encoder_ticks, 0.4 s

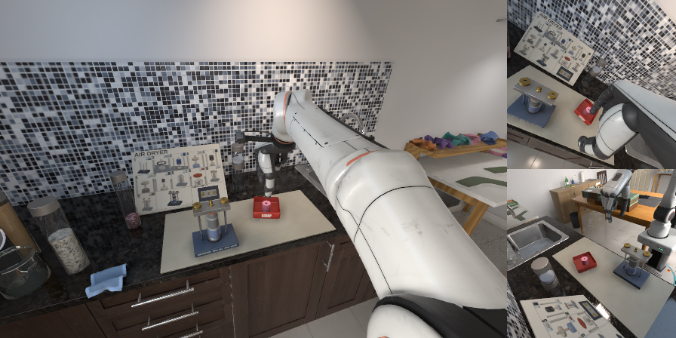R joints 7 -10 97 -13 65 -24, 579 -30 265, 0 1 -100, 100 -4 0, 38, tips 22 25 176, 21 107 178, 9 62 105, -14 57 94, -30 56 84. Torso joints 430. Camera 30 135 618, 86 -20 -46, -23 -97 0
2132,1937,3153,1897,2792,1772,38,22,25,176,21,107,178,9,62,105,-14,57,94,-30,56,84,430

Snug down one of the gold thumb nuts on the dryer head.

2202,1925,3152,1945,2824,1659,38,21,25,176,21,107,178,9,62,105,-14,57,94,-30,56,84,430
